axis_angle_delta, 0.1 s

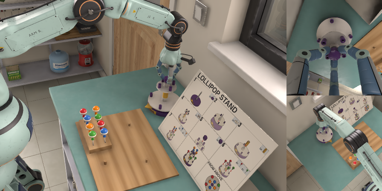R 676 -14 154, 0 0 -100, -99 -15 0, 22, tips 0 -18 145, 17 8 146, -18 10 145. Base. Camera 114 -968 911, 34 71 -61, 92 -38 6

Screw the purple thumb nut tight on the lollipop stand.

position: -0.1 0.0 0.1; rotation: -0.17 0.10 0.98 2.5; gripper: 0.8; thumb: 0.0 0.4 -0.2; index: -0.7 -0.2 -0.3; middle: 0.6 -0.3 -0.3
base: 0.0 0.0 0.0
